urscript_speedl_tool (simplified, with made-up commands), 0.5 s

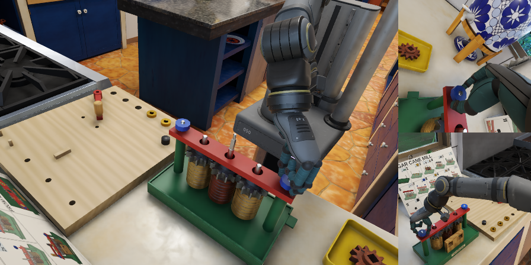R 182 310 296, 0 100 0, 23 0 -97, 16, tips 13 19 105, 12 57 105, 5 38 59. Base. Camera 471, 7 61 79, 99 -11 0

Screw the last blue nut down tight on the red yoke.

speedl(in_tool([0.000, 0.000, 0.000, 0.00, 0.00, 0.00]), a=5)
rq_move(213)
set_thumb([-0.034, 0.008, 0.000])
set_index([0.032, -0.007, 0.000])
set_middle([0.000, 0.000, 0.000])
set_base([0.000, 0.000, 0.000])
